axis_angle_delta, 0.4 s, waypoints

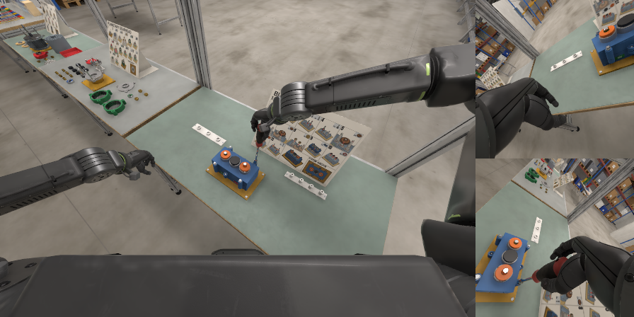R 503 -78 1145, -2 -2 -100, 87 48 -3, 37, tips 13 15 104, 19 65 106, 5 63 105, -8 35 49, -18 34 45. L 421 322 1043, 0 0 -100, -99 17 0, 10, tips 13 -24 105, 13 -56 106, 5 -37 62, -9 -34 55, -18 -33 50. Base. Head 0 56. Camera 124 0 1550, 56 0 -83, 0 -100 0

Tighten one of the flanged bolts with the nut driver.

right position: 0.2 0.2 0.2; rotation: 0.02 -0.01 1.00 49.2; gripper: 3.7; thumb: -0.1 0.0 0.1; index: 0.0 0.0 0.0; middle: 0.1 0.2 0.1; ring: 0.0 -0.1 0.5; little: 0.0 -0.2 0.3
left position: 0.0 0.1 0.0; gripper: 1.0; thumb: 0.0 0.0 0.0; index: 0.0 0.0 0.0; middle: 0.0 0.1 -0.1; ring: 0.0 0.0 0.0; little: 0.0 0.0 0.0
base: 0.0 0.0 0.0
head: -0.2 0.0
